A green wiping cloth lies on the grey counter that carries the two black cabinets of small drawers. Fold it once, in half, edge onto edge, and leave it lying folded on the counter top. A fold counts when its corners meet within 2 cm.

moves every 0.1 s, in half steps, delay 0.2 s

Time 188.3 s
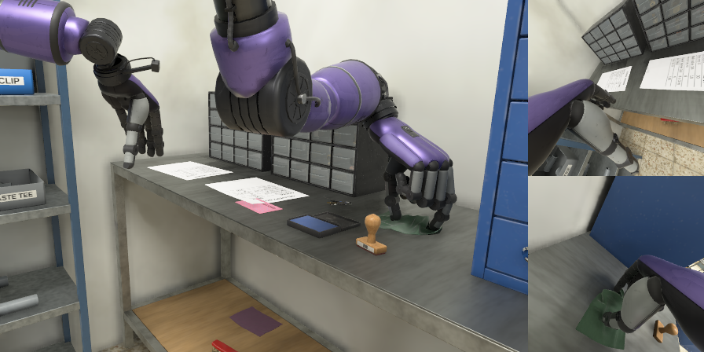C513 R593580483501600500569500428045t526533718i526633720m511576630r483570615l463569604e501507403 L415555542500600500488500401168t526519716i537318718m507317719r478316713l451319680e292456479

hold
R501508496i500503500
Ri500502500
Ri500501500
Rt500499500
Ri500500501
R499498496500500500500i500499501
R498496498t501500500
R500494498502500502500t500502500i500497500
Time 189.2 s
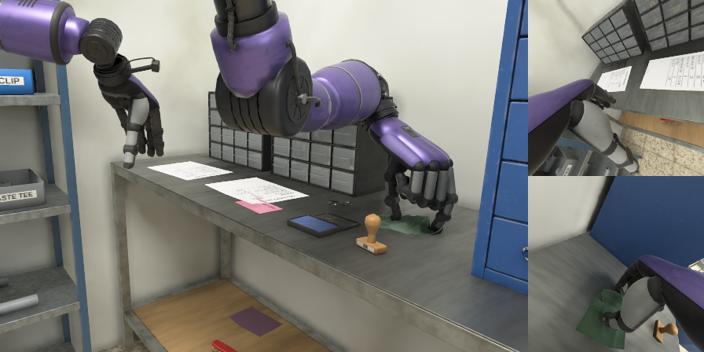C513 R593580483500600500569500428046t526533718i526633720m511576630r483570615l463569604e501507403 L415555542500600500488500401168t526519716i537318718m507317719r478316713l451319680e292456479

R498484498t500505500i500495499m500500499
R496474499t501509499i501491498m500500496r500500496l501500497
R492474503504498499500t501514498i502486498m500499494r500500495l501501496
R487480508505498497500t500501500i500500501m500501502r500500501l500500501
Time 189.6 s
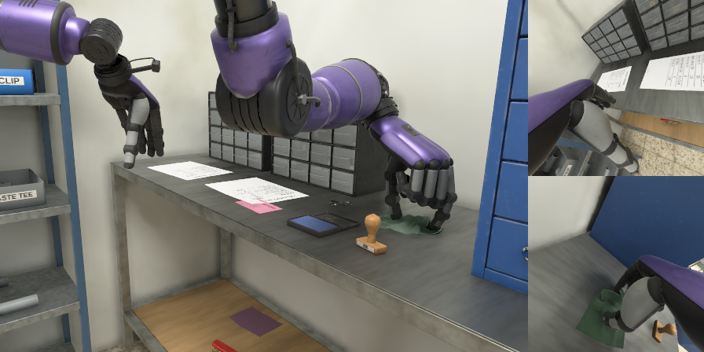C513 R593578483500600500569501428040t526536718i526630719m511576629r483570615l463569604e501507403 L415555542500600500488500401168t526519716i537318718m507317719r478316713l451319680e292456479

R476486515507496495500i499504501m500501504l500499503
R467488522509494491500t499502500i499498500m500501502r500500502l500499502
R462492523510494489500t500502501i500498500m500500501r500500501l500500501
R460496525510494489500t500504501i500496500
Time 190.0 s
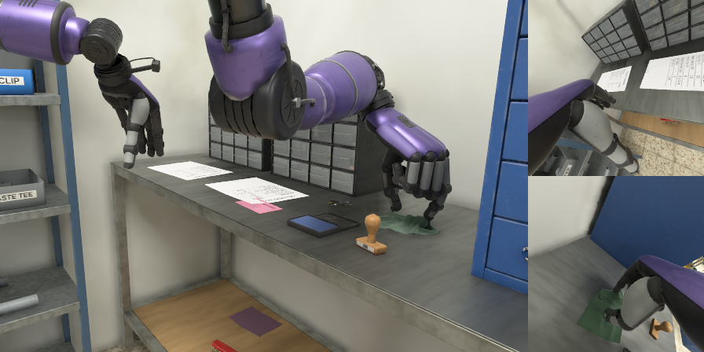C513 R590574486502600505571502430035t526540717i527627719m511576629r483570615l463568604e496510400 L415555542500600500488500401168t526519716i537318718m507317719r478316713l451319680e292456479

R460502527509494491500t500502500i500496500
R462510527509494493500t500505500
R468514524i499496500
R478518515t500503500i499496500
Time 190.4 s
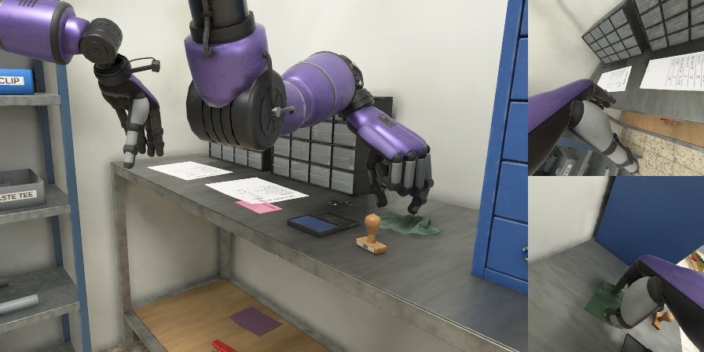C513 R582574493509599512574501433027t526545718i527621719m511576630r483570616l462569604e489512397 L415555542500600500488500401168t526519716i537318718m507317719r478316713l451319680e292456480

R484516510i500496500
R492514503t500503499m499500500r500500499l501500499
R496508499t500507499i500494499m500500495r499501496l501501496
Rt500499500i500499500m500501500r499500500l501500500
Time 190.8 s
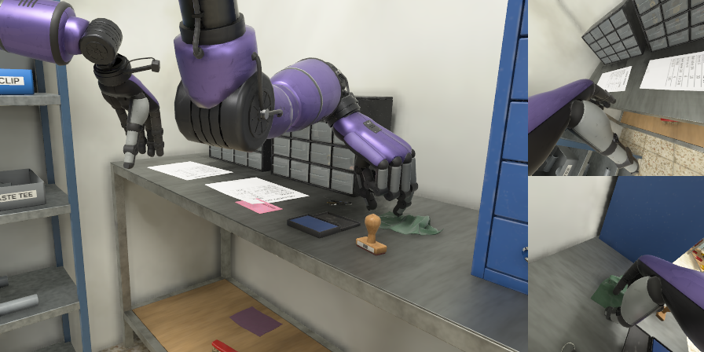C513 R578577496510599513575501434021t526549717i527617719m511576630r483570616l462569604e486512399 L415555542500600500488500401168t526519716i537318718m507317719r478316713l451319680e292456479

Rt500502500i500496499m500500499r500500499l501500500
R501498496t500496501i500501501m499500503r500500502l500499502
hold
R500504498500500498500i500501500
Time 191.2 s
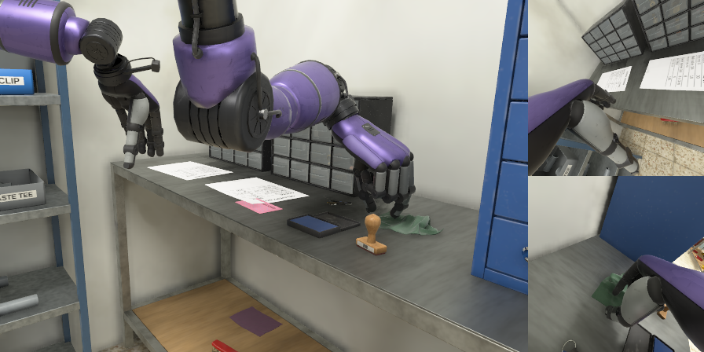C513 R577578496510599514575501434018t526551717i527614719m511576628r482570614l463569603e486512398 L415555542500600500488500401168t526519716i537318718m507317719r478316713l451319680e292456479

R498508500499502496500
R498508498m499501501
hold
hold
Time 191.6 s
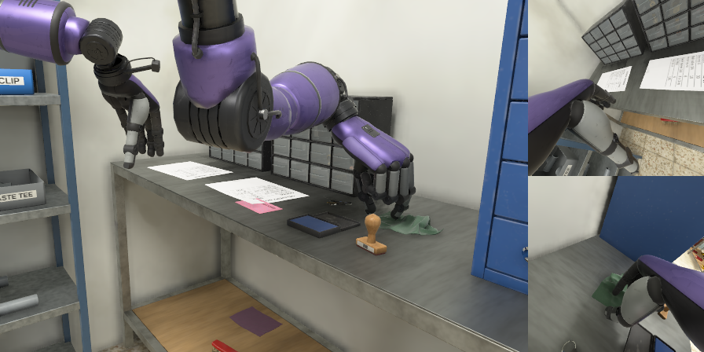C513 R577580496512598513574500433020t526549718i528615719m510576630r483570615l462568604e486512399 L415555542500600500488500401168t526519716i537318718m507317719r478316713l451319680e292456479

Ri501500500m499500500
hold
R498502498m499500500
R498506498i501500500m498500500
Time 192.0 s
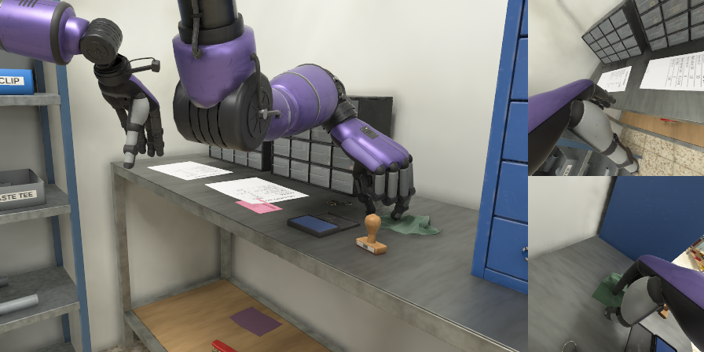C513 R577580496512598513574500433021t526549718i529615719m509576630r483570615l462568604e486512399 L415555542500600500488500401168t526519716i537318718m507317719r478316713l451319680e292456479

R498508498
R500508498i501500500
hold
Rt500499500m499500500
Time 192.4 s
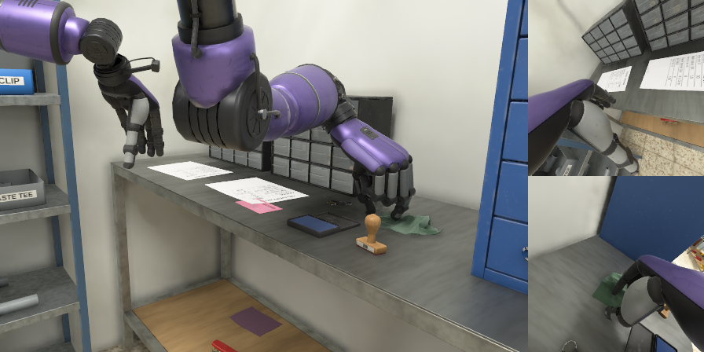C513 R577580496512598513574500433020t526550718i530615719m508576630r483570615l462568604e486512399 L415555542500600500488500401168t526519716i537318718m507317719r478316713l451319680e292456479

Ri498500500m500499500
R499508496t501500500i498501500m501500500
Rt501501500i498502500
Rt501506499i499497499m501500497r500500497l501501498
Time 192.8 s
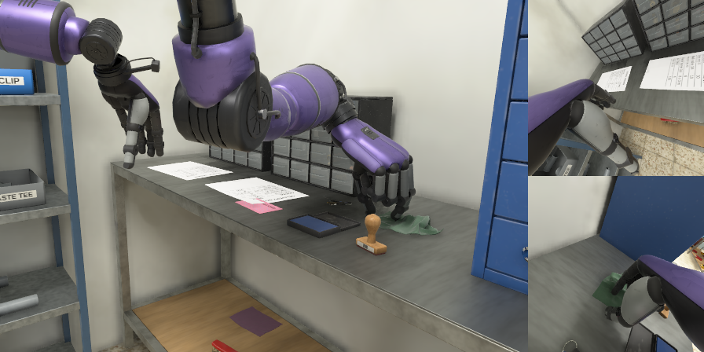C513 R577580497511598514574501433019t526550717i530615719m508576630r483570615l462568604e486512399 L415555542500600500488500401168t526519716i537318718m507317719r478316713l451319680e292456479

Rt501512497i500490497m501499494r500500495l501501495
Rt501517496i500485496r500500495
Ri500490497m501500494r500500495l501501496
R501504496t500505499i499496499m501500494r500501495l501501496
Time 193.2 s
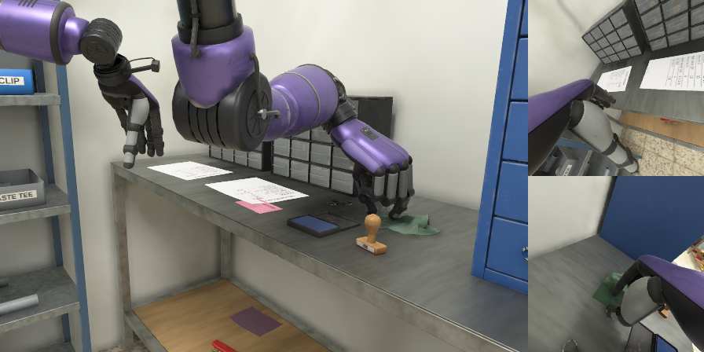C513 R577581497511598513574501433004t527560715i530605716m510575625r483570611l463569600e486512399 L415555542500600500488500401168t526519716i537318718m507317719r478316713l451319680e292456479

R501504496t499497502i498504502m501500495r500501495l501501496
R500506498t499494502i498506502m501500495r500501495l500501496
Rt499494502i498506502m500500495r500501495l500501496
R498508498t500494502
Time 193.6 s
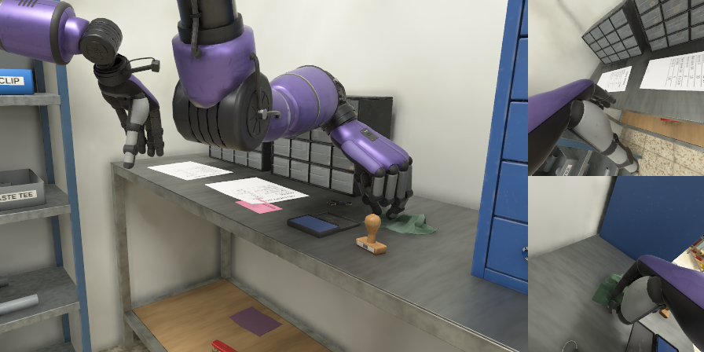C513 R578581496512598513574500433000t527565714i529603717m511575618r483571604l463571594e486512399 L415555542500600500488500401168t526519716i537318718m507317719r478316713l451319680e292456479

Rt500494503m499500500r499500500l501500500
Rt499489503i498507502m500501516r499499514l501497512
Rt499488503i498506502m500500511r500499510l501498508
R496508497t499489503i498505502m500501511r500500510l500498508
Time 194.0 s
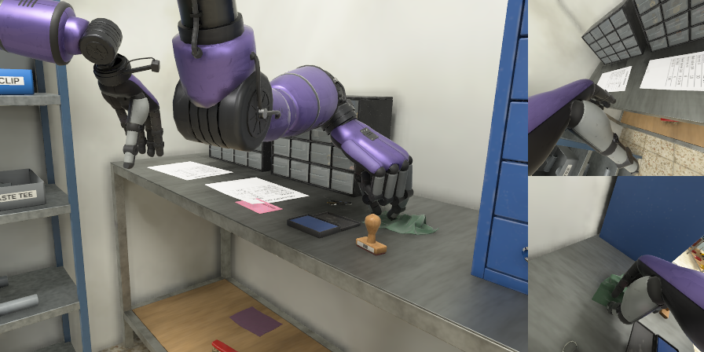C513 R578581497512598513574500433001t527564715i528606717m511575616r483571603l463571593e486512399 L415555542500600500488500401168t526519716i537318718m507317719r478316713l451319680e292456479

Rt500497501i500503501r500500503
Rt500503500i500498500m500501500r500501500l501500500
R499510496t501509498i501493498m500499494r500500495l501501495
Rt501513497i502488497m500499494r500500495
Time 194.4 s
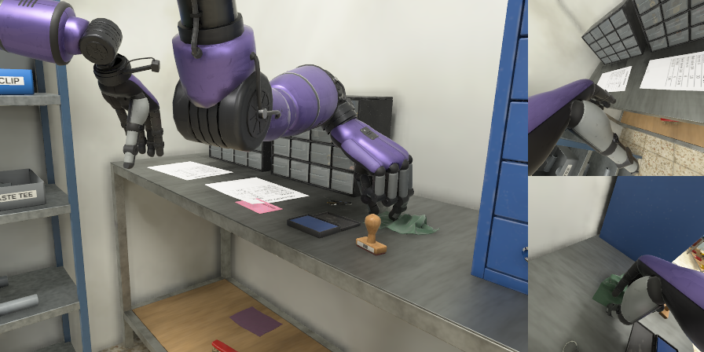C513 R578580497512598513574500433008t527558717i527610719m511576629r483570615l463568604e486512399 L415555542500600500488500401168t526519716i537318718m507317719r478316713l451319680e292456479

R501508494i501491497m500500494r500500495l501501496
Rt500505499i500497499m500500494r500501495l501501496
Rt500504499i500497499m500500494r500501495l501501496
R499506496i500498500m500500495r500501495l500501496
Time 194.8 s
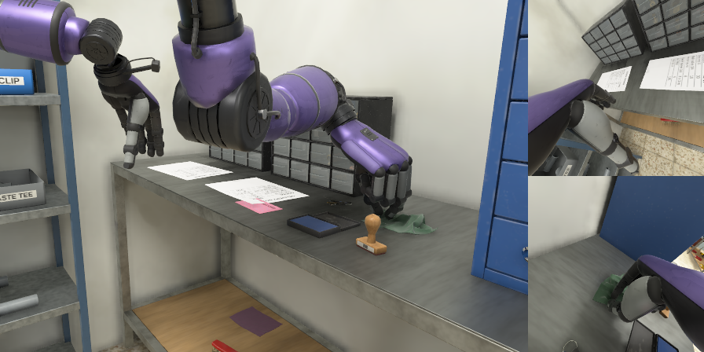C513 R577581497512598513574500433000t528570714i529599716m512576620r483571608l463570597e486512399 L415555542500600500488500401168t526519716i537318718m507317719r478316713l451319680e292456479

Rt499502500i500499500m500500495r499501495l500501496
R501508496t499499501i499502501m500501495r499501495l500501496
R501508496t499497502i499503502m500501496r499502496l500501497
Ri499504502m500502497l500502498
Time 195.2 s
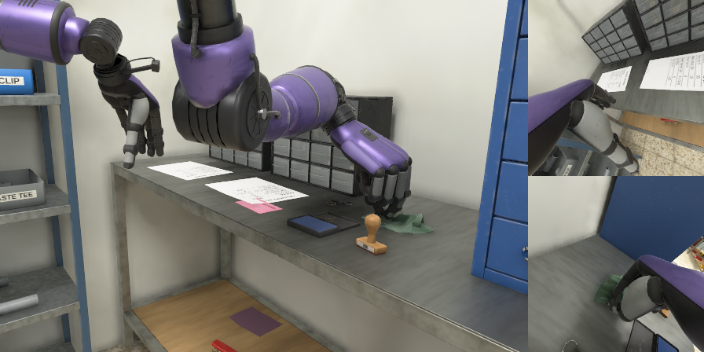C513 R577581497512598513574500433000t528572714i529597716m512576613r483572601l462571591e486512399 L415555542500600500488500401168t526519716i537318718m507317719r478316713l451319680e292456479

Ri499503501m499502498r500503498
Rm499502498l500501499
Rr499502499
R499508496t499498501i499501501
Rt500503499i501497499m500499501r500500501l501499501
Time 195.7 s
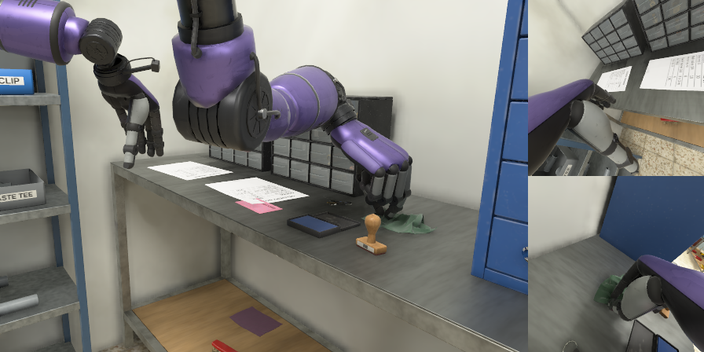C513 R578581497512598513574500433000t528572715i528598717m511579610r482575598l461574589e486512399 L415555542500600500488500401168t526519716i537318718m507317719r478316713l451319680e292456479

Rt500507498i501493498
Rt501511497i502490497m500500501r500501500
Rt500511497i501490497m500501500l501500499
R501508496t500511496i501489496r499501499
Rt501512496i502488496
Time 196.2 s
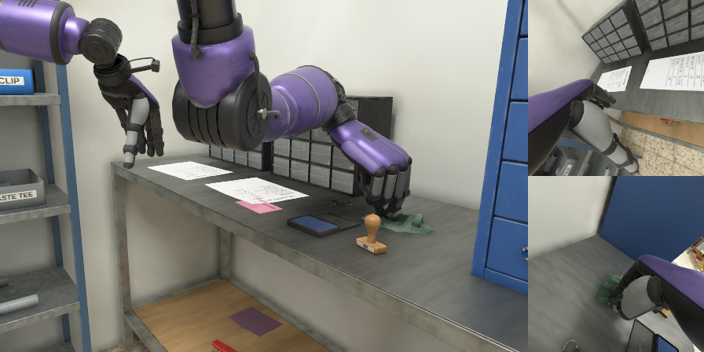C513 R577581497512598513574500433000t528575714i529596716m511579610r483575599l461573590e486512399 L415555542500600500488500401168t526519716i537318718m507317719r478316713l451319680e292456479

Rt501512496r500500499
hold
hold
R499510494
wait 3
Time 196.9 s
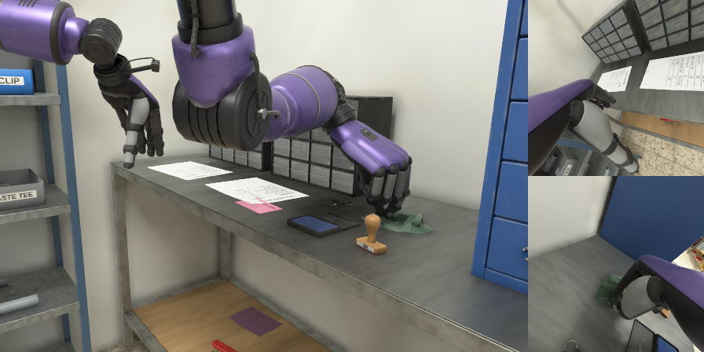C513 R577581497512598513574500433000t528575714i529595717m511579610r483575598l461573589e486512399 L415555542500600500488500401168t526519716i537318718m507317719r478316713l451319680e292456479

R501500496
R501502496
R501500496
R499496496i502487496
R498490498t501512496
R500486498t500510497i501490497m500500499l500501500
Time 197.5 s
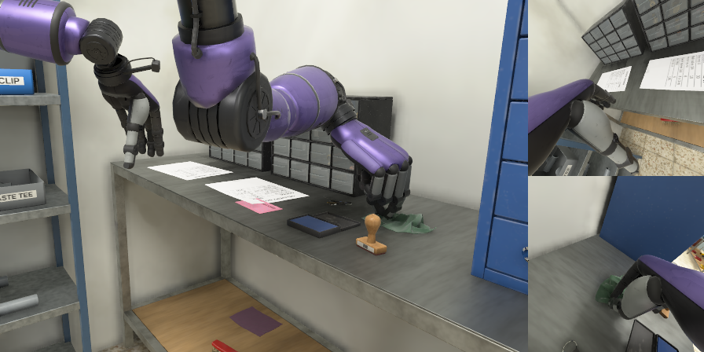C513 R577581496512598513574500433000t528575715i529596717m511579610r483575598l461573589e486512399 L415555542500600500488500401168t526519716i537318718m507317719r478316713l451319680e292456479

R500480498t500504499i500496499r499501499
R501478496t500502500i500498500
R503474494t500505499i500495499l501500500
R503472494t499496502i499503502m499497521r501495518l502495516
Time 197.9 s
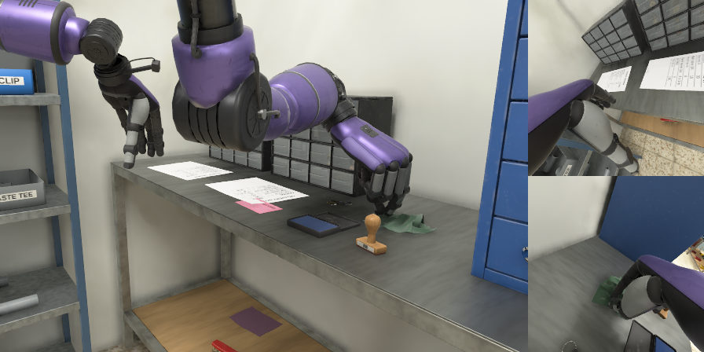C513 R577578496512598513574500433000t527574715i529596717m511579609r482575598l461573589e486512399 L415555542500600500488500401168t526519716i537318718m507317719r478316713l451319680e292456479

R503480496t499499502i499501502
R500492498i500499501
Ri501495500
R498498498t500491500i500504500 L498498498
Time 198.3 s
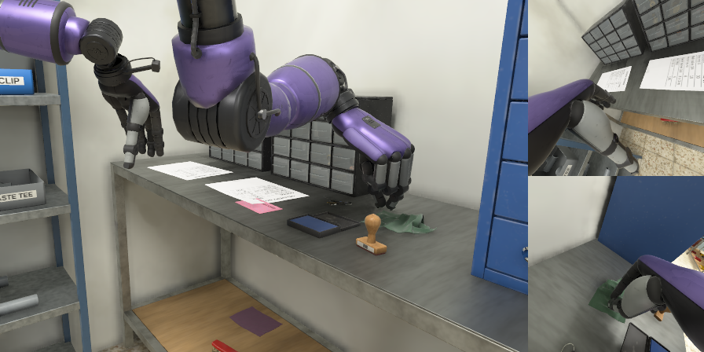C513 R578573496512598513574500433000t526572718i528598720m511575629r483571614l462568603e486512399 L415555542500600500488500401168t526519716i537318718m507317719r478316713l451319680e292456479

Rt502492499i498515501
R497500495t501480500i498518500
R496504497t499480500i498515500
R496506497i499509499
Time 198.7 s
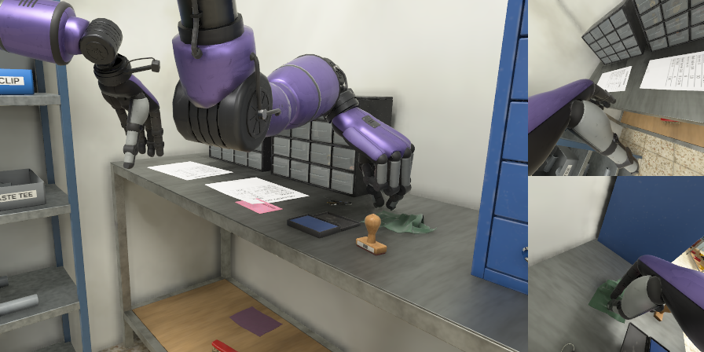C513 R578573496512598513574500433000t528564717i528606720m511576630r483571615l462569604e486512399 L414555542500600500488500401168t526519716i537318718m507317719r478316713l451319680e292456479

R496506497t499494500
R496506497
R496506497i500501500
R498506498m499500500
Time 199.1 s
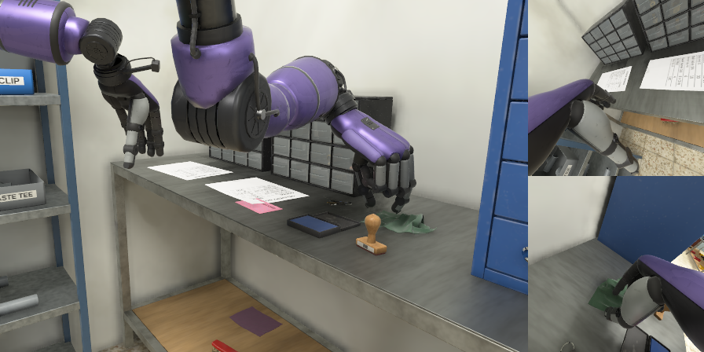C513 R577575496512598513574500433023t526547717i527616719m511576630r483571615l462569604e485512398 L415555542500600500488500401168t526519716i537318718m507317719r478316713l451319680e292456479

R498506498
R498508498i500501500
R498506498
R498506498i500501500m499500500
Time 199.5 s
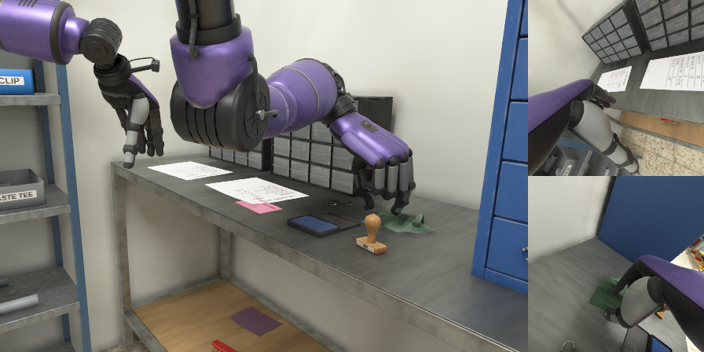C513 R577576496512598513574500433024t526546718i527617719m510576630r483571615l462569604e485512398 L415555542500600500488500401168t526519716i537318718m507317719r478316713l451319680e292456479

R498506498i500501500
R499506496i501501500
R501504496m498500499
R500502498m499500499
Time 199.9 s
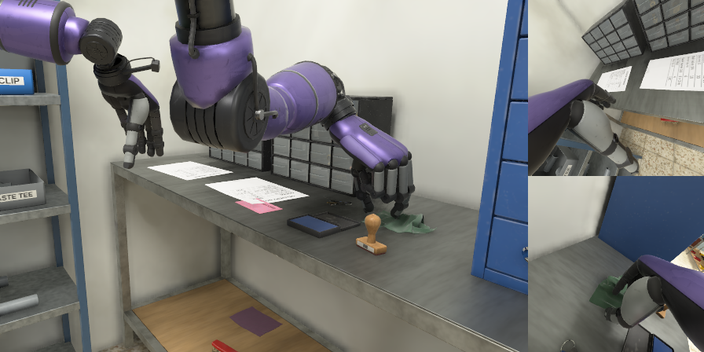C513 R576578496512598513574500433024t526546718i528617719m509576631r483571615l462569604e485512398 L414555542500600500488500401168t526519716i537318718m507317719r478316713l451319680e292456479

R500502498498500500500
hold
R498500498
hold
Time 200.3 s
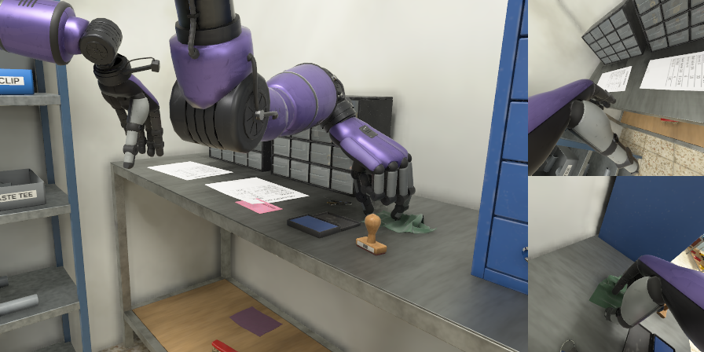C513 R577579496512599512574499433024t526546718i530617719m509577630r483571615l462569604e485512398 L414555542500600500488500401168t526519716i537318718m507317719r478316713l451319680e292456479

Ri498501500m501500500
R500498498
R500500498i498500500
R500502498i498500500m501500500
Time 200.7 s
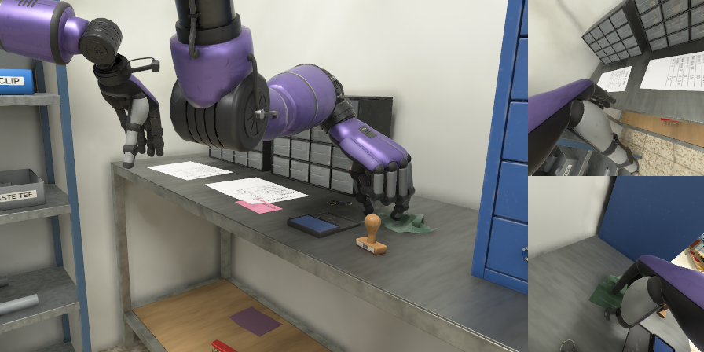C513 R577579496512599512574499433025t526546718i529618719m509577630r483571615l462569604e485512399 L414555542500600500488500401168t526519716i537318718m507317719r478316713l451319680e292456479

R500504498
R500506498
R498508498
hold
